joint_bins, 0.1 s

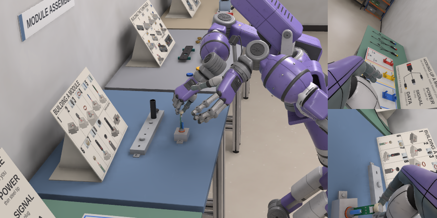R joints 139 27 -104 124 -127 71 -127, 494 5 117, 33 -27 -90, 69 72 3, 6, tips 15 32 125, 16 61 126, 7 44 67, -10 41 60. L joints 106 111 -32 132 -110 92 -33, 378 482 372, 90 2 -43, 14 -95 26, 96, tips 15 12 123, 21 -106 124, 4 -106 125, -13 -107 122. Torso joints 363. Base. Camera 203 1880 988, 17 -89 -41, -99 -17 -5

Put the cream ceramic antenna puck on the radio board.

127 128 128 128 127 128 128 0 128 128 128 128 128 128 128 128 128 128 128 128 128 128 128 128 128 128 128 255 128 128 128 128 128 128 128 128 128 128 128 128 128 128 128 128
